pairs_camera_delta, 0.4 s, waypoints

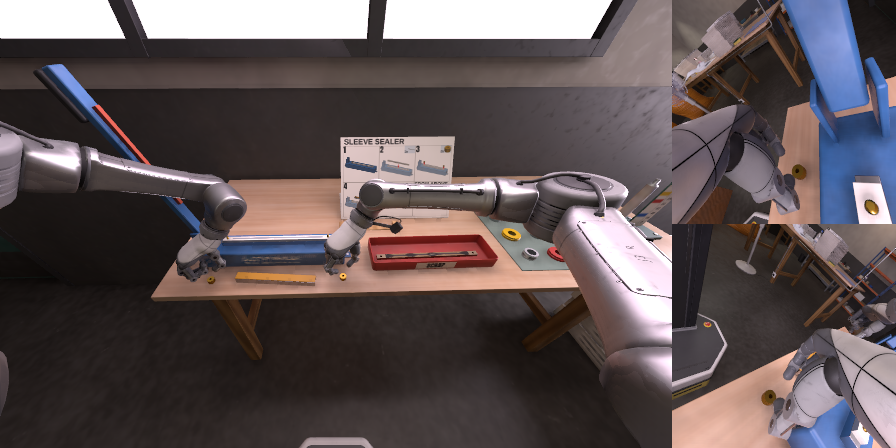R 19 128 638, 0 76 64, -86 33 -40, 16, tips 16 29 122, 17 73 123, 7 47 80, -11 44 71. L -360 138 626, 0 76 64, 85 -34 40, 15, tips 16 -29 123, 18 -73 124, 7 -47 80, -11 -43 71. Base. Head 0 40. Camera 551, 0 -76 -65

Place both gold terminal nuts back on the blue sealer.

R: position x=+1 y=+27 z=+23 rotation rx=+0.4 ry=-0.1 rz=-0.5 grip=+1 thumb thumb_x=+0 thumb_y=+2 thumb_z=+0 index index_x=+0 index_y=-2 index_z=+0 middle middle_x=+0 middle_y=+0 middle_z=+0 ring ring_x=+0 ring_y=+0 ring_z=+0 | L: position x=+0 y=+27 z=+23 rotation rx=+0.1 ry=+0.1 rz=+0.0 grip=-1 thumb thumb_x=+1 thumb_y=-2 thumb_z=+0 index index_x=+0 index_y=+2 index_z=+0 middle middle_x=+1 middle_y=+0 middle_z=+0 ring ring_x=+0 ring_y=+0 ring_z=+0 | base forward=+0 left=+0 turn_left=+0.0
